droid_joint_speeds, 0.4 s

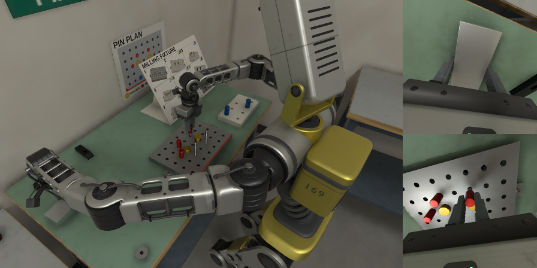R joints 89 15 -91 86 -91 89 -119, 456 -13 79, 0 0 -100, 17 -99 0, 19. L joints 84 54 -95 49 94 -80 -79, 522 494 21, 0 0 -100, 96 27 0, 58. Torso joints 405. Base. Camera -83 535 740, 48 -56 -67, -74 -67 2

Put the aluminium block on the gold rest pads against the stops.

[-0.03, 0.00, -0.02, -0.02, -0.02, -0.03, -0.01, 1.00, 0.00, 0.00, 0.00, 0.00, 0.00, 0.00, 0.00, 0.57, 0.000, 0.000, 0.000, 0.000]
